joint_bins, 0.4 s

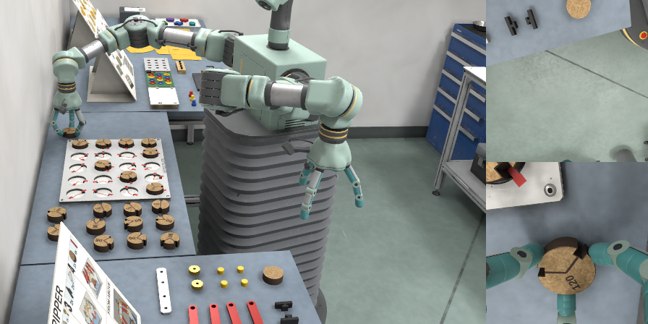R joints 95 48 -116 67 -102 84 -137, 571 -425 21, 0 0 -100, 62 -78 0, 45, tips 0 -31 146, 26 15 146, -27 15 146. L joints 108 16 70 111 -70 -121 0, 209 569 261, 0 0 -100, 0 -100 0, 142, tips 0 82 147, 71 -41 147, -71 -41 147. Torso joints 332. Base. Camera 903 1466 932, -42 -78 -47, -90 44 8

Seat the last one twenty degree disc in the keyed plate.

136 129 127 133 127 135 129 54 128 128 128 128 128 128 128 128 128 128 128 128 128 128 128 128 255 128 128 128 128 128 128 128 128 128 128 128 128 128
